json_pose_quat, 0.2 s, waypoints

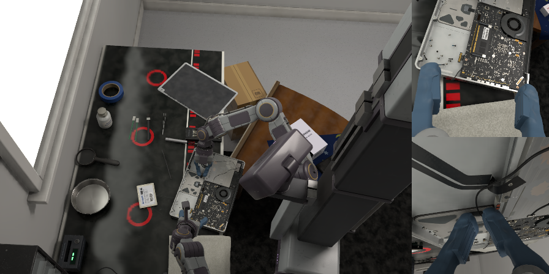R 404 -248 29, -5 58 -82, -100 -10 0, 6. L 391 -6 154, -6 -71 -70, -100 9 0, 72. Base. Camera 301 486 1491, 7 -53 -85, -98 -20 4
{"right": {"position": [0.404, -0.248, 0.029], "rotation": [0.206, -0.705, 0.640, 0.224], "gripper": 0.006}, "left": {"position": [0.391, -0.006, 0.154], "rotation": [0.287, 0.622, -0.680, 0.263], "gripper": 0.072}, "base": [0.000, 0.000, 0.000]}

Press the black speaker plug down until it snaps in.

{"right": {"position": [0.404, -0.248, 0.027], "rotation": [0.206, -0.705, 0.641, 0.224], "gripper": 0.008}}
